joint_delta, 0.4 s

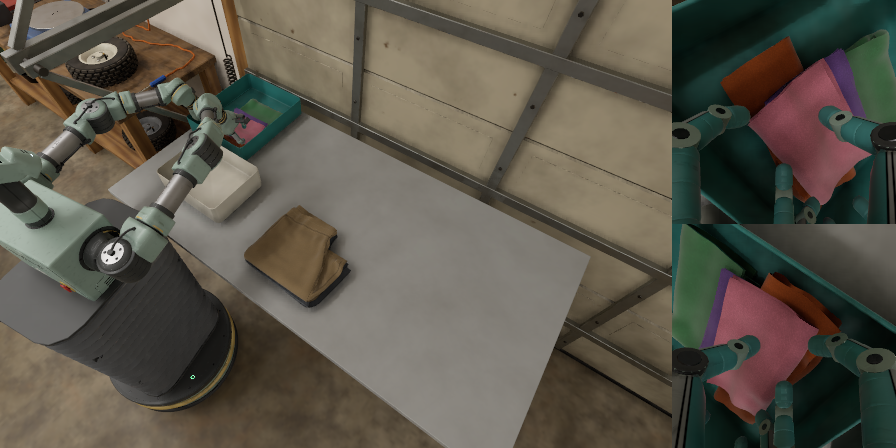R joints 101 3 -117 51 -105 68 43, 739 -42 892, 47 0 -88, -87 17 -46, 50, tips 0 -33 146, 29 17 146, -29 17 146. L joints 94 10 -101 47 -113 71 12, 762 89 892, 47 -8 -88, 87 -14 47, 70, tips 0 43 147, 37 -21 146, -37 -21 146. Torso joints 274. Base. Camera -130 -917 1959, 50 25 -83, 44 -90 0

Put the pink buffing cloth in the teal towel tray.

R560524506526497515494499t500500500i500500500m500500500 L513505509518472452540501t500500500i500500500m500500500 B500500500
